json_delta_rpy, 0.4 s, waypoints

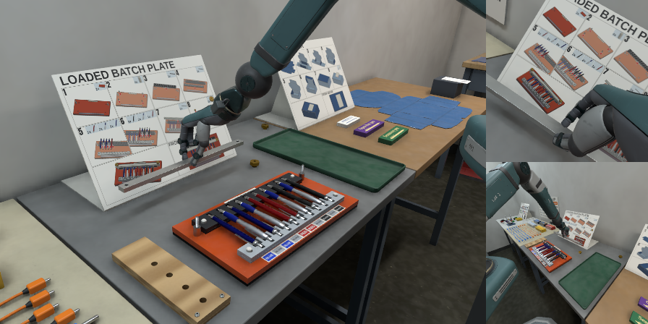R 668 -218 84, 18 17 -97, 77 -64 3, 4, tips 15 35 124, 15 63 125, 7 45 63. Base. Camera 569 596 460, -3 -91 -42, -100 1 5

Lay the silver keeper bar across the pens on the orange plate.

{"arm": {"position": {"x": -68.4, "y": 42.0, "z": 11.7}, "rotation": {"roll": 1.4, "pitch": 0.5, "yaw": -0.1}, "grip": 0.00, "thumb": {"thumb_x": 2.3, "thumb_y": 25.7, "thumb_z": -10.9}, "index": {"index_x": 4.2, "index_y": -25.2, "index_z": -10.1}, "middle": {"middle_x": 0.0, "middle_y": 0.2, "middle_z": 0.1}}}
